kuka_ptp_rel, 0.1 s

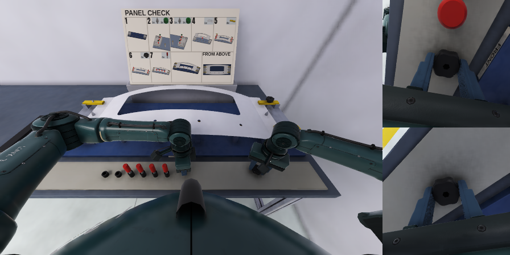R joints 51 65 -70 125 68 -86 85, 347 -263 14, 0 0 -100, 47 88 0, 35. L joints 73 23 -94 111 72 -86 6, 352 30 16, -1 -1 -100, 99 11 -1, 35. Torso joints 360. Base. Head 0 46. Camera 110 0 493, 70 0 -72, 0 -100 0

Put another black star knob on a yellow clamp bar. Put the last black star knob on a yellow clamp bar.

R: PTP_REL {A1 0.80, A2 1.54, A3 0.57, A4 0.04, A5 1.58, A6 -0.07, A7 -5.39}
R: GRIP(0.0)
L: PTP_REL {A1 2.09, A2 0.08, A3 2.22, A4 1.26, A5 2.93, A6 -2.29, A7 0.59}
L: GRIP(0.0)
